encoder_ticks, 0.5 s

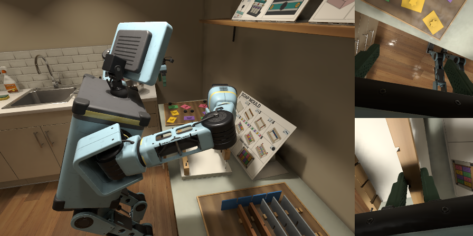R joints 130 18 -97 84 -76 90 -11, 534 -62 159, -1 0 -100, 97 -24 -1, 24. L joints 20 119 19 105 121 -94 23, 397 447 280, 0 0 -100, 0 -100 0, 110. Torso joints 416. Base. Camera 117 -729 674, 26 83 -49, 94 -33 -4
3524,2255,949,3001,1182,3066,1919,24,2281,3397,2264,3246,3422,981,2304,110,416,0,0,2048

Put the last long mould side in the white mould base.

3494,2202,940,2923,1161,3049,1893,0,2281,3396,2264,3246,3422,980,2304,110,416,0,0,2048
